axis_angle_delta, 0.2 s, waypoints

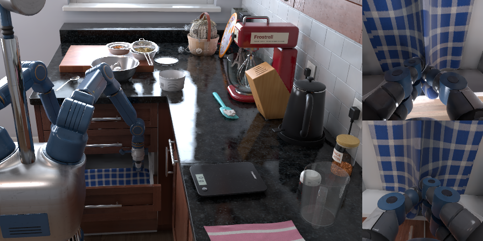R 377 -398 569, -2 0 -100, 100 0 -2, 0, tips 0 -10 116, 17 5 118, -16 6 119. L 374 -43 569, -3 0 -100, -100 0 3, 0, tips 0 10 116, 15 -7 119, -16 -7 119. Camera -1348 -396 1664, 89 -11 -44, -11 -99 3

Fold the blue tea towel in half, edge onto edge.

right position: -2.1 -0.1 2.9; rotation: -0.03 1.00 0.01 2.9; thumb: 0.0 1.0 -0.6; index: -0.1 -0.4 -0.2; middle: 0.1 -0.6 -0.3
left position: -2.1 0.0 2.8; rotation: 0.00 1.00 -0.01 2.6; thumb: 0.0 -0.9 -0.5; index: 0.0 0.5 -0.3; middle: 0.1 0.5 -0.3
